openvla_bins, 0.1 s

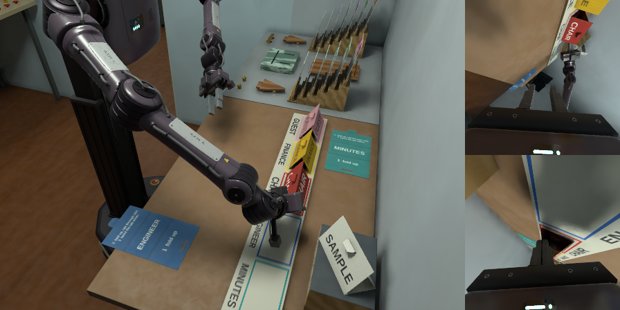R 178 131 965, 55 5 83, -82 19 54, 1. L -56 -153 1133, 7 88 -47, 66 -39 -64, 30. Base. Camera 783, 0 -75 -66

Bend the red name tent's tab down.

128 128 128 128 128 128 0 127 128 128 128 128 127 70 128 128 128
